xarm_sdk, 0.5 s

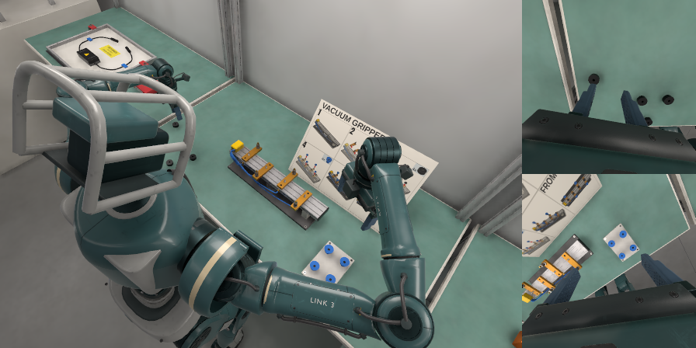R 386 -350 276, 0 0 -100, -55 -83 0, 110. L 474 455 96, 1 -2 -100, -35 -94 1, 46. Base. Camera -68 -392 923, 48 36 -80, 60 -80 0
right.set_servo_cartesian([386.4, -350.0, 276.3, -179.9, -0.2, -33.5])
right.set_gripper_position(850)
left.set_servo_cartesian([473.7, 455.2, 96.1, 179.4, -1.0, -20.4])
left.set_gripper_position(357)
base.move(0.0, 0.0, 0.0)

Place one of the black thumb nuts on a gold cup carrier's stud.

right.set_servo_cartesian([386.3, -350.1, 276.3, -179.9, -0.2, -33.5])
left.set_servo_cartesian([474.1, 494.0, 59.8, 179.4, -0.8, -6.8])
